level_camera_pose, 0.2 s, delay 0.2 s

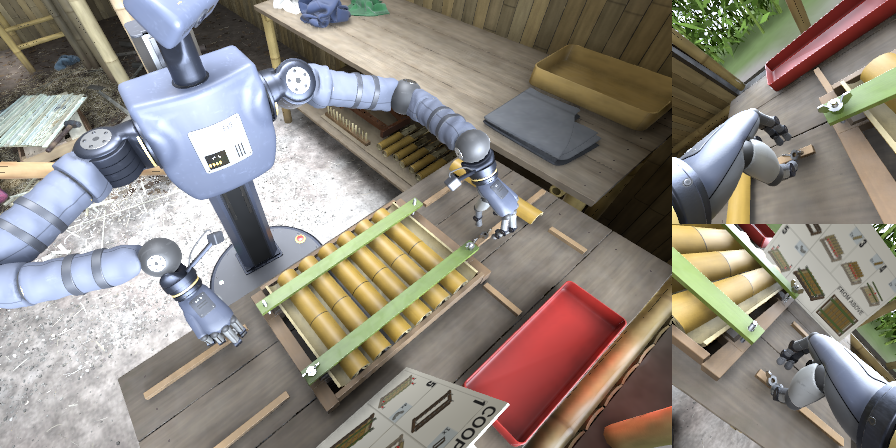R -278 720 290, 0 100 0, 72 0 -70, 32, tips 14 23 124, 24 70 126, 6 71 126, -10 40 66, -21 39 60. L 334 721 535, 0 100 0, -72 0 69, 33, tips 15 -23 124, 24 -71 126, 6 -71 125, -10 -40 66, -22 -40 59. Base. Camera 1552, -5 79 62, 100 7 0
R431680323500600500572500430032t500500500i500500500m500500500r500500500l500500500 L583680384500600500428500569033t500500500i500500500m500500500r500500500l500500500 B500500500

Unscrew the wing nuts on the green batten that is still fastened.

R446667314500600500577500436032m500501500 L574665374500600500419500559033
